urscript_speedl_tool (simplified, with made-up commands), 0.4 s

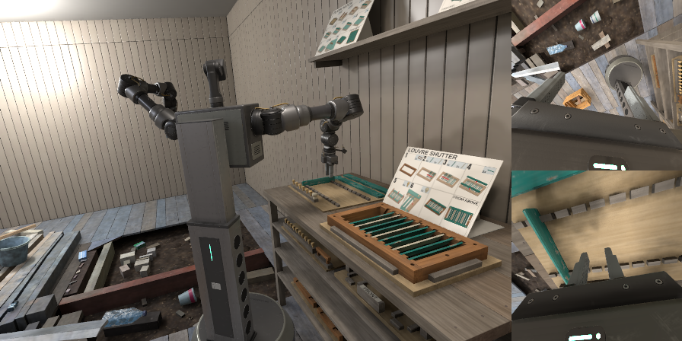R 378 459 1610, -3 100 8, 25 9 -96, 30. L -528 163 1819, 0 100 0, 92 0 -38, 110. Base. Camera 560, -3 24 97, 99 11 0

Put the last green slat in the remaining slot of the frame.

right: speedl(in_tool([0.029, -0.223, 0.025, -0.17, 0.00, 0.00]), a=5)
right: rq_move(186)
left: speedl(in_tool([0.000, 0.000, 0.000, 0.00, 0.00, 0.00]), a=5)
left: rq_move(0)
set_base([0.000, 0.000, 0.000])
